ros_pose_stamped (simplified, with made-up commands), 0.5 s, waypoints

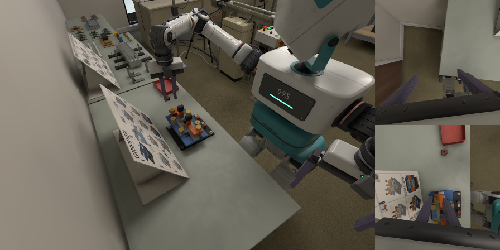R 443 -323 165, 0 0 -100, -96 26 0, 32. L 346 294 207, 0 0 -100, 23 -97 0, 128. Base. Camera 684 266 651, -32 -60 -73, -85 52 -5
right_pose: {position: {x: 0.4429, y: -0.3232, z: 0.1653}, orientation: {x: -0.607, y: 0.795, z: -0.002, w: 0.000}}
right_gripper: {position: 0.0325}
left_pose: {position: {x: 0.3461, y: 0.2937, z: 0.2070}, orientation: {x: 0.993, y: 0.115, z: 0.001, w: 0.000}}
left_gripper: {position: 0.1280}
base: {forward: 0.0000, left: 0.0000, turn_left: 0.000}

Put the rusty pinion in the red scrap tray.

right_pose: {position: {x: 0.3978, y: -0.4768, z: 0.0658}, orientation: {x: -0.552, y: 0.834, z: 0.001, w: -0.001}}
right_gripper: {position: 0.0498}
left_pose: {position: {x: 0.3459, y: 0.2930, z: 0.2071}, orientation: {x: 0.993, y: 0.115, z: 0.001, w: 0.000}}
base: {forward: -0.0002, left: -0.0001, turn_left: 0.000}
